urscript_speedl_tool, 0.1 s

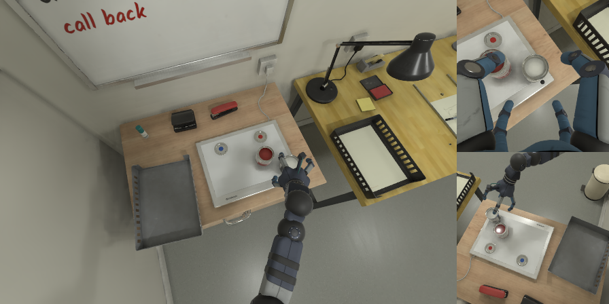R 242 743 216, 22 77 59, 56 40 -72, 122, tips 0 -69 147, 69 0 147, 0 69 146, -69 0 146. Camera 902, 0 93 36, 100 0 0

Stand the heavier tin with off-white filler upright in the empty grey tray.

speedl(in_tool([0.018, 0.016, -0.003, 0.00, 0.08, 0.47]), a=5)
rq_move(48)
set_thumb([0.000, 0.000, 0.000])
set_index([0.000, 0.000, 0.000])
set_middle([0.000, 0.000, 0.000])
set_ring([0.000, 0.000, 0.000])
